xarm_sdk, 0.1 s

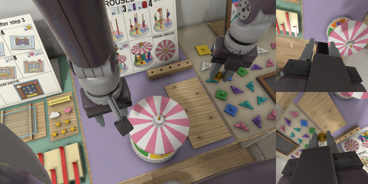R 394 -221 1011, 0 0 -100, 50 86 0, 28. L 356 110 1026, 0 -1 -100, -1 -100 1, 46. Base. Camera 149 109 1469, 49 -16 -86, -31 -95 0
right.set_servo_cartesian([393.8, -220.9, 1010.7, -179.9, -0.1, 149.8])
right.set_gripper_position(251)
left.set_servo_cartesian([356.1, 110.1, 1026.0, 179.5, 0.3, -0.4])
left.set_gripper_position(415)
base.move(0.0, 0.0, 0.0)

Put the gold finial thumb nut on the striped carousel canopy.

right.set_servo_cartesian([394.2, -220.8, 1010.7, -179.8, -0.1, 149.8])
right.set_gripper_position(161)
left.set_servo_cartesian([361.3, 149.5, 1027.2, 180.0, 0.3, -0.3])
base.move(0.1, 0.0, 0.0)
